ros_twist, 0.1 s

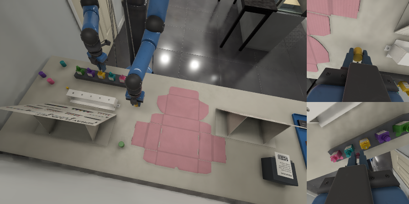R 392 -83 135, 0 -1 -100, -25 -97 1, 13. L 546 160 63, 0 1 -100, 0 -100 -1, 28. Base. Camera 892 282 827, -44 -3 -90, -18 98 6

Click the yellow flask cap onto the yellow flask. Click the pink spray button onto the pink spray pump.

right_twist: {linear: {x: -0.003, y: 0.256, z: -0.014}, angular: {x: 0.00, y: 0.00, z: 0.00}}
right_gripper: {position: 0.007}
left_twist: {linear: {x: 0.000, y: 0.000, z: 0.000}, angular: {x: 0.00, y: 0.00, z: 0.00}}
left_gripper: {position: 0.019}
cmd_vel: {linear: {x: 0.000, y: 0.000}, angular: {z: 0.00}}
